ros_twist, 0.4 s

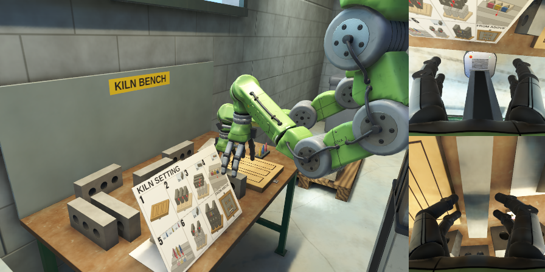R 547 -167 112, -1 0 -100, 13 99 0, 66, tips 18 -41 147, 18 41 147, -18 41 147, -18 -41 147. L 385 52 268, 0 0 -100, 0 -100 0, 126, tips 18 74 147, 18 -74 147, -18 -74 147, -18 74 147. Base. Camera 53 828 681, 49 -80 -35, -85 -53 3

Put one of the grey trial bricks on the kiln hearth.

right_twist: {linear: {x: 0.003, y: 0.000, z: -0.057}, angular: {x: 0.02, y: 0.01, z: 0.00}}
right_gripper: {position: 0.067}
right_thumb: {thumb_x: 0.000, thumb_y: 0.000, thumb_z: 0.000}
right_index: {index_x: 0.000, index_y: 0.000, index_z: 0.000}
right_middle: {middle_x: 0.000, middle_y: 0.000, middle_z: 0.000}
right_ring: {ring_x: 0.000, ring_y: 0.000, ring_z: 0.000}
left_twist: {linear: {x: 0.000, y: 0.000, z: 0.000}, angular: {x: 0.00, y: 0.00, z: 0.00}}
left_gripper: {position: 0.126}
left_thumb: {thumb_x: 0.000, thumb_y: 0.000, thumb_z: 0.000}
left_index: {index_x: 0.000, index_y: 0.000, index_z: 0.000}
left_middle: {middle_x: 0.000, middle_y: 0.000, middle_z: 0.000}
left_ring: {ring_x: 0.000, ring_y: 0.000, ring_z: 0.000}
cmd_vel: {linear: {x: 0.000, y: 0.000}, angular: {z: 0.000}}
